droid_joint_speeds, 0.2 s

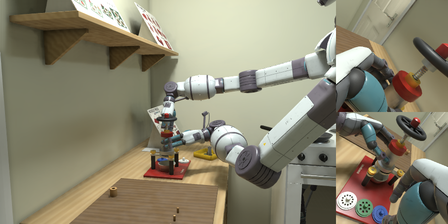R joints 91 38 -78 50 117 -80 -87, 836 -313 168, 0 0 -100, -5 100 0, 15, tips 22 33 153, 23 83 155, 9 54 93. L joints 53 -4 -63 79 -44 -102 161, 766 -131 150, 94 -4 -34, -4 -100 0, 52, tips 22 -22 153, 34 -94 154, 9 -94 154. Torso joints 524. Base. Camera 281 1089 457, 37 -92 -12, -93 -37 -1

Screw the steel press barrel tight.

[0.00, 0.00, 0.00, 0.00, 0.00, 0.00, 0.00, 0.87, 0.000, 0.000, 0.000, 0.000, 0.000, 0.000, 0.000, 0.000, 0.000, 0.00, 0.00, 0.00, 0.00, 0.00, 0.00, 0.00, 0.63, 0.000, -0.013, 0.000, 0.000, 0.014, 0.002, 0.000, 0.019, 0.000, 0.000, 0.000, 0.000, 0.00]
